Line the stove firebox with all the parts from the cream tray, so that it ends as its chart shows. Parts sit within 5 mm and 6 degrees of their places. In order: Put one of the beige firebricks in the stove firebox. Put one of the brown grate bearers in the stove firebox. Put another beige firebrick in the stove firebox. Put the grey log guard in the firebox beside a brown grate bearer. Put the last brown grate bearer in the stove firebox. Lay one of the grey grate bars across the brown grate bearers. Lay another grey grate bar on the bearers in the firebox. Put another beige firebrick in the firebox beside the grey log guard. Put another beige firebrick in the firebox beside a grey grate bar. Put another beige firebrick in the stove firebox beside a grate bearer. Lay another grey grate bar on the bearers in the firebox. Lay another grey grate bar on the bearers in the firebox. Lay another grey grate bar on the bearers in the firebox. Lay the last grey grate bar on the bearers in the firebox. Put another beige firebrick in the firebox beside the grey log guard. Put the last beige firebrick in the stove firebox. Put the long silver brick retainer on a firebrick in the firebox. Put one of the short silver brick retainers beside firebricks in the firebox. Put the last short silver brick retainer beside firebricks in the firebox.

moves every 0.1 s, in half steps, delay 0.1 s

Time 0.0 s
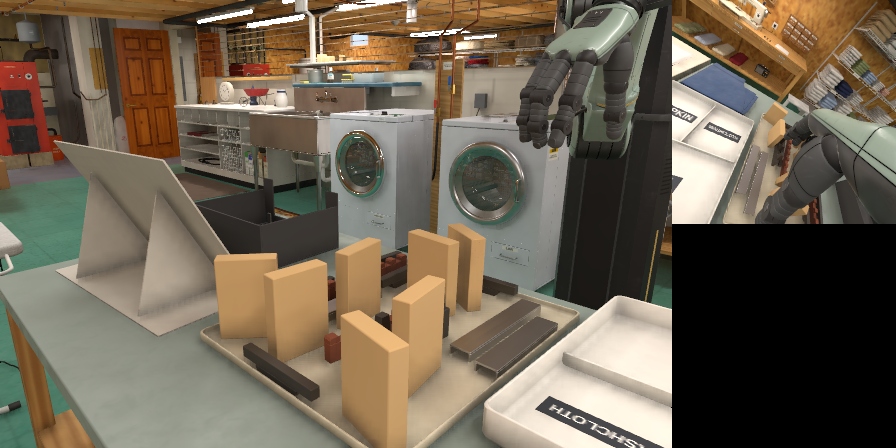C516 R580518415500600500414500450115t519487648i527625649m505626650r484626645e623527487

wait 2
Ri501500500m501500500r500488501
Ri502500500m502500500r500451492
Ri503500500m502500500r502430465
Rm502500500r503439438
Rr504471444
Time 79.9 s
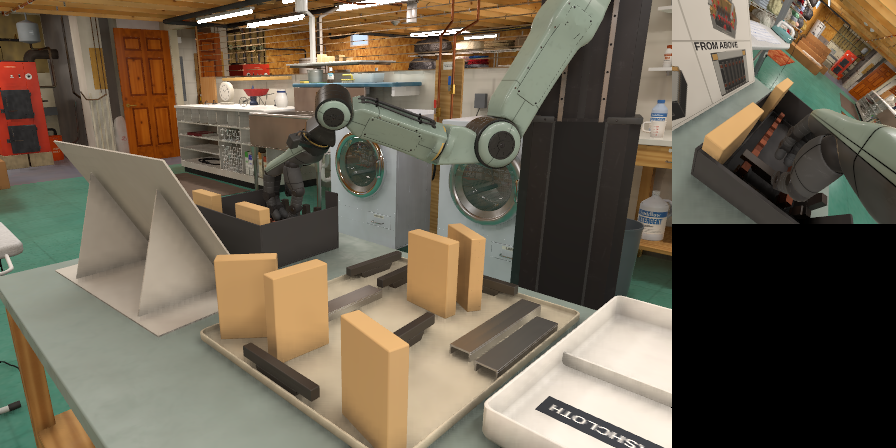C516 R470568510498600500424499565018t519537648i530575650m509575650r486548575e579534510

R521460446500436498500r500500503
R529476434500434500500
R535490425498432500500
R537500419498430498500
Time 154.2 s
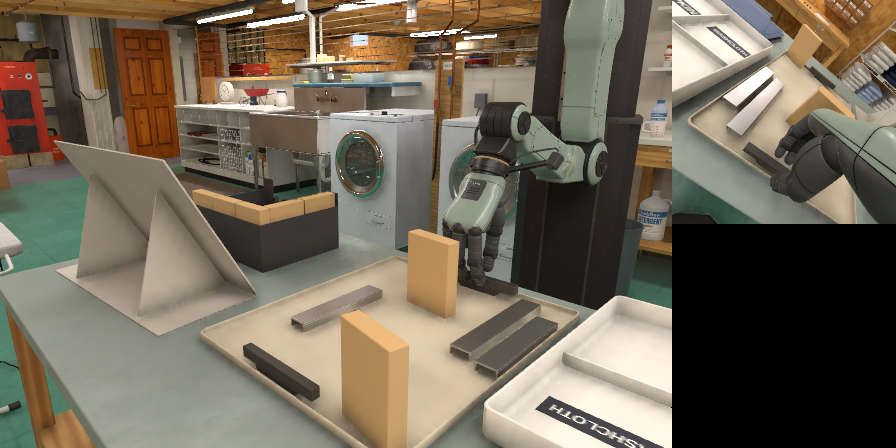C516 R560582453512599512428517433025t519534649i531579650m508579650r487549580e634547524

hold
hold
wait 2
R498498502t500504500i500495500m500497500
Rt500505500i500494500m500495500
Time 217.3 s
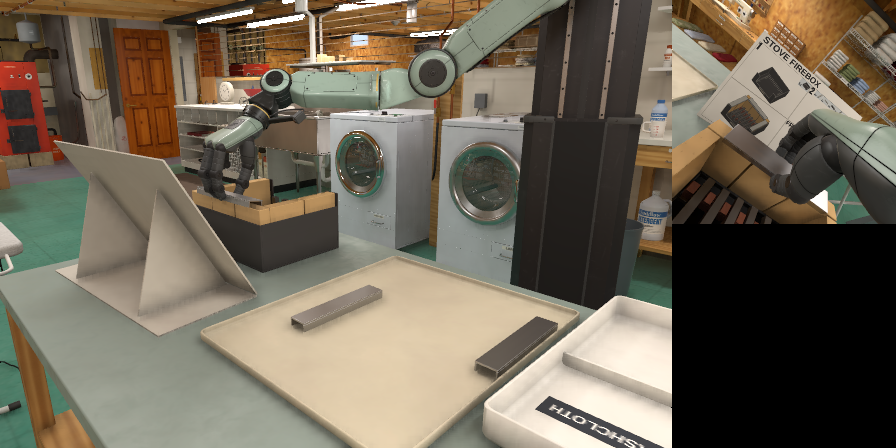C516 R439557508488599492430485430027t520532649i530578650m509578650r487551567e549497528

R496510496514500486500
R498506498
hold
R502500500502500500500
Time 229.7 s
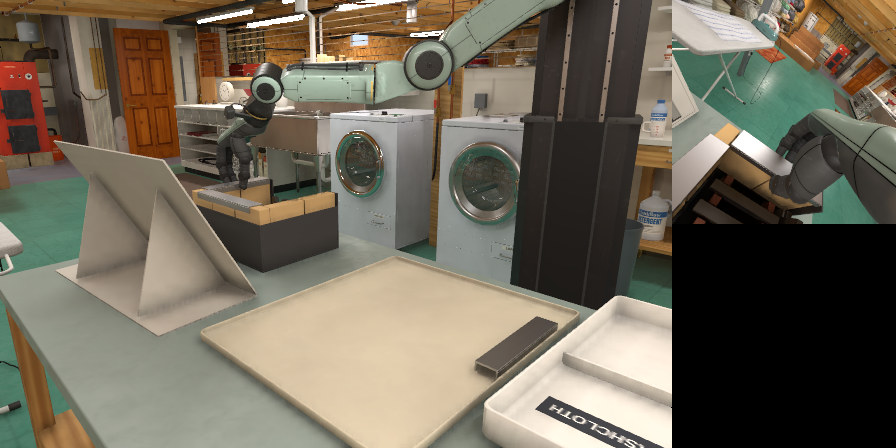C516 R436559549499600500431499572031t519531649i530581650m508581650r487551567e547494525

R502492500t500494500i500506500m500506500r500499504
R500488500i500504500m500505500r500499506
R500480500t500497500m500502500r500499508
R502472496500498500500r500499507
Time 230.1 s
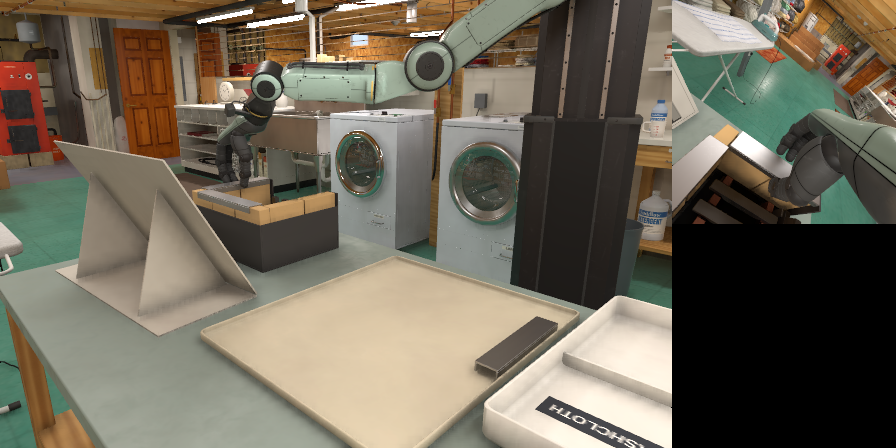C516 R436557549499600500431499572041t519526649i530586650m508586650r487550570e547495525

R512470484502494500500t500501500r500499506
R525472468502492500500r500499504
R537480451502488502500
R545488439502482502500r500499501
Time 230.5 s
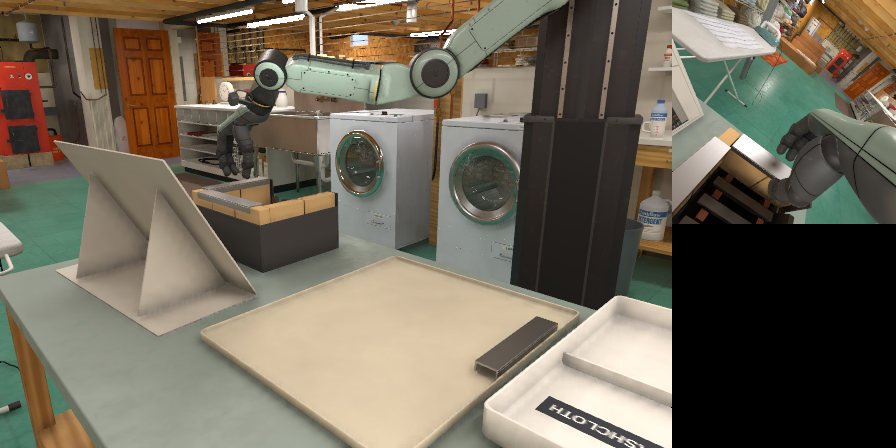C516 R439551546499600501428498570041t519526649i530586650m508586650r487549578e551499523

R551494433502480502500
R559498421504478504500
R568502411504476504500
R576504401504472504500
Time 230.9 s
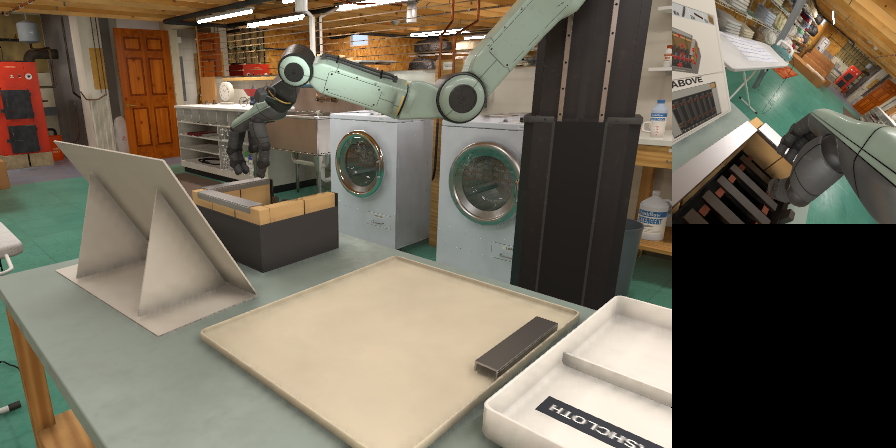C516 R450549531495600503419494558040t519526649i530586650m508586650r487548579e564513517

R582506393502470504500
R584510391502470504500
R584510393502470504500
R582512393502470504500
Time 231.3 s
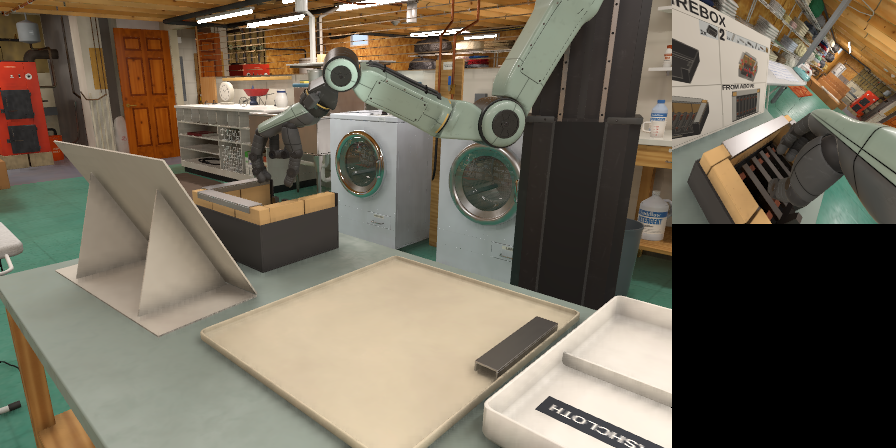C516 R467549508489599505409488539040t519526649i530586650m508586650r487548579e583524512

R582514393502468506500
R582514395500468506500
R584516395500470504500
R584518393500470506500
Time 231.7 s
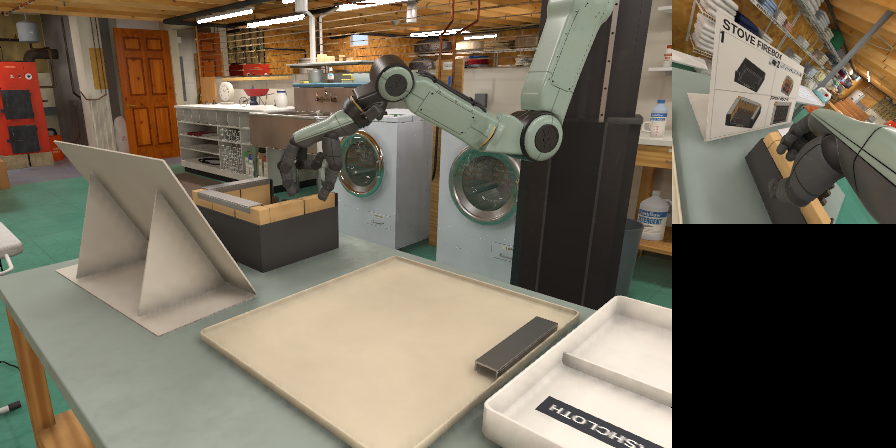C516 R486552485483599504403483517040t519526649i530586650m508586650r487548579e602531510

R584518393498470506500
R582516395498468506500
R582518395498468506500
R584518393498470506500
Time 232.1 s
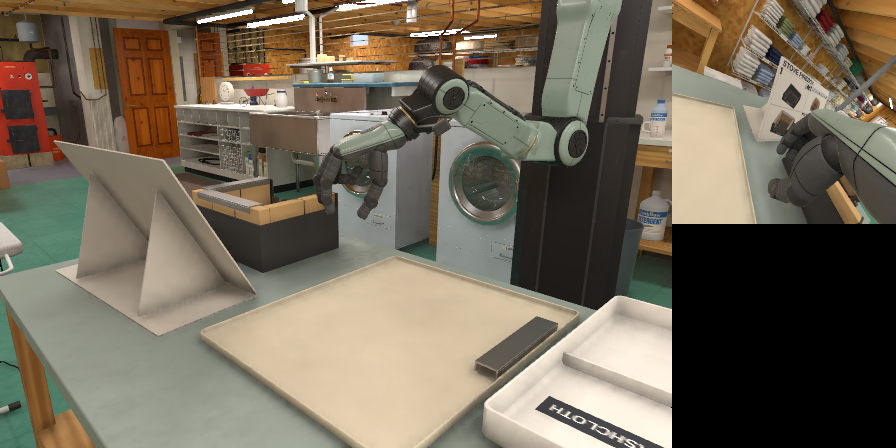C516 R504555462477597500403477494040t519526649i530586650m508586650r487548579e615534511

R584518393496470506500
R582520393496468506500
R582520395496468504500
R584520397496470504500
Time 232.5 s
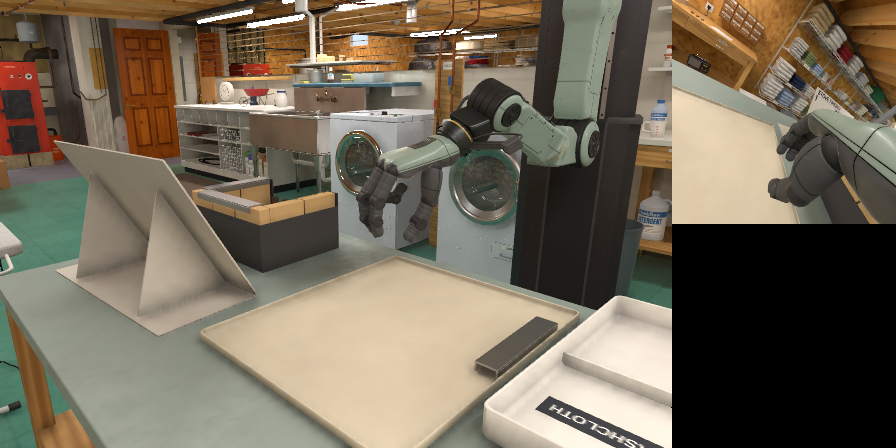C516 R522559438473596493408472473040t519526649i530586650m508586650r487548579e623535514

R584522397496470506500
R582524395494468506500
R582526395494468504500
R580526397494470504500
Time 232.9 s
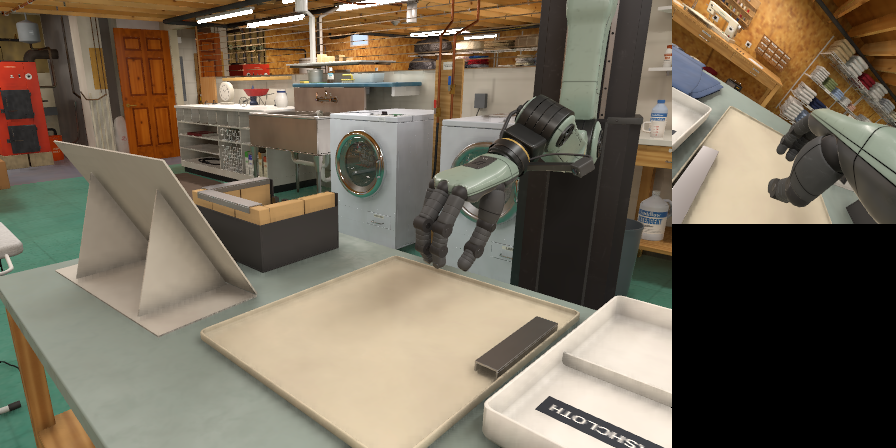C516 R541563415470594485418467453040t519526649i530586650m508586650r487548579e625535514

R574528403494472504500
R557532425496478502500
R539534453496484500500
R520526476496490500500
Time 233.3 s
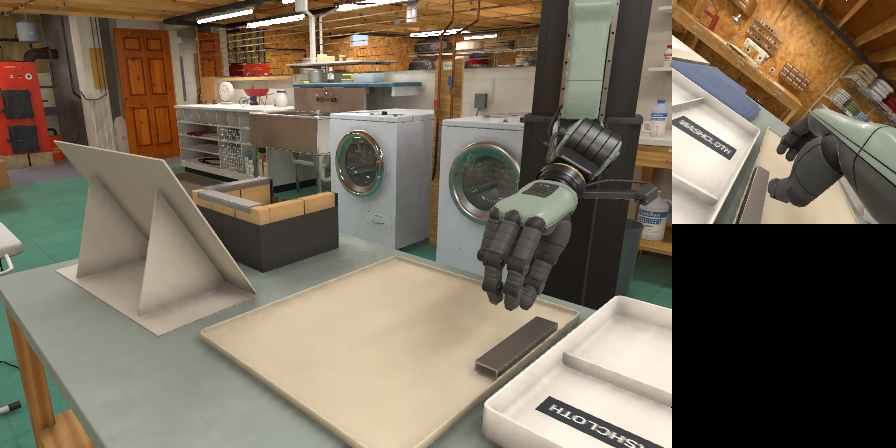C516 R556569395471593477430463439040t519526649i530586650m508586650r487548579e624535510

R508510490
hold
hold
hold
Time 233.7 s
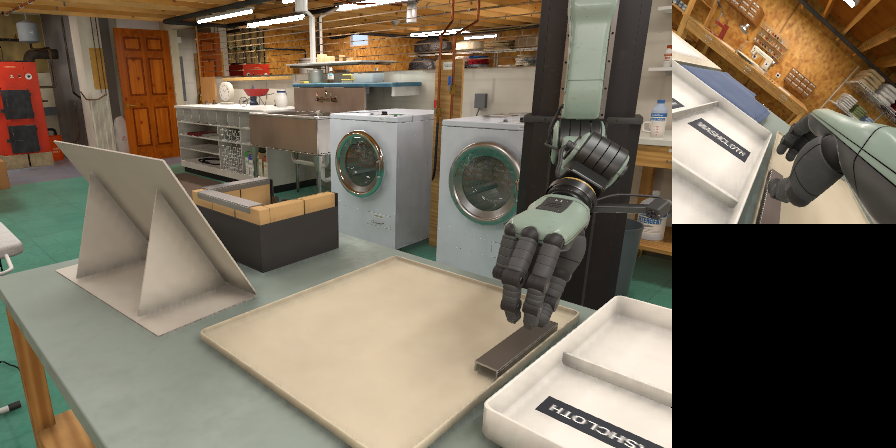C516 R559572392472592474432462437040t519526649i530586650m508586650r487548579e624535509

hold
R498514502t500498500i500502500m500502500
R498526502t500495500i500505500m500505500
R500528500t500494500i500505500m500506500
R502528500t500496500m500504500
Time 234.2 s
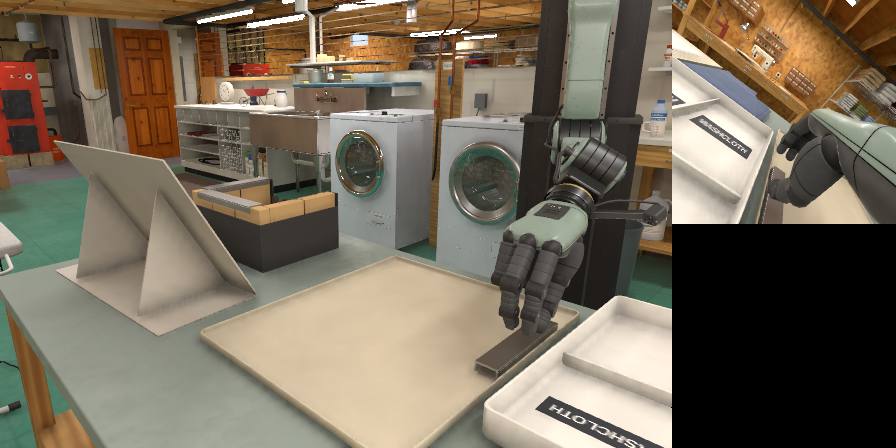C516 R559575392472592474432462437044t519525649i530588650m508588650r487548579e624535509

R502524500500498500500
R500520500
hold
R500502500
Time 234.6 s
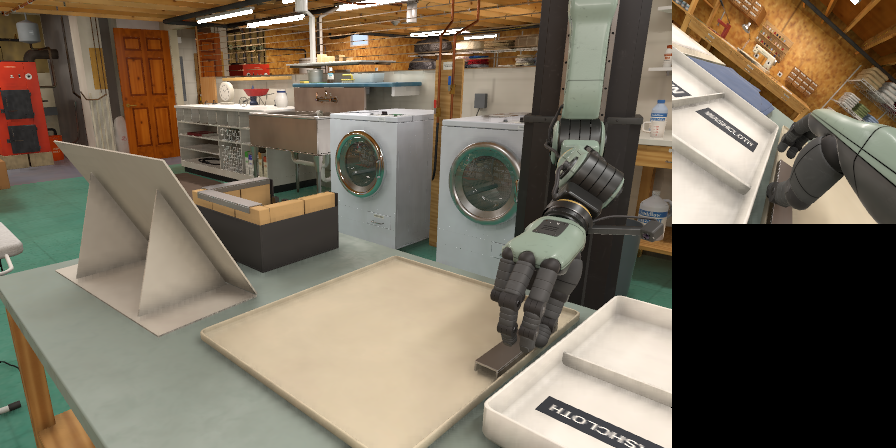C516 R559580392472592474433462436051t519521649i530591650m508592650r487548579e624535509

hold
hold
R498500502
R496500506
R492500508
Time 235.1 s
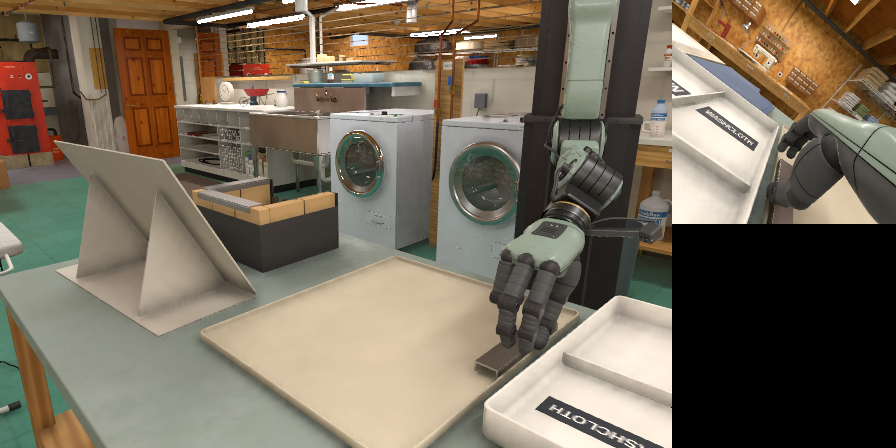C516 R559581392472592474433462436051t519521649i530591650m508592650r487548579e624535510

R492500508
R492502510
R492502510
R490504510
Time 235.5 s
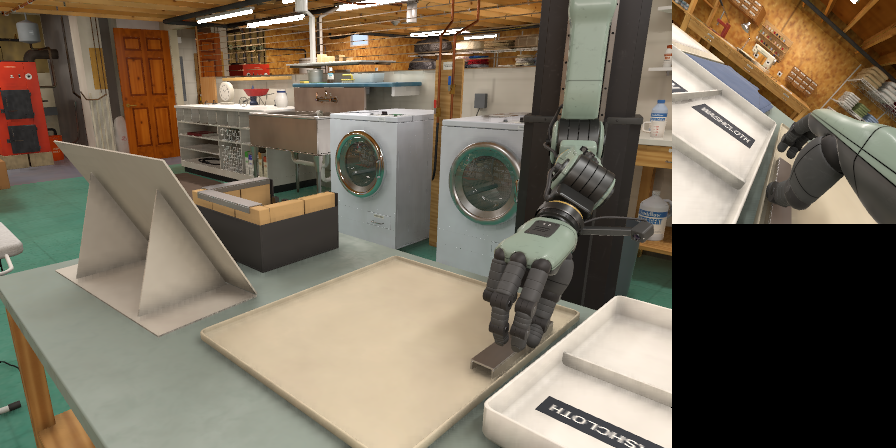C516 R557581394472592474433462436051t520521649i530591650m508592650r487548579e624535511

R490504512
R492504510
R494504508
R494504506t499499500
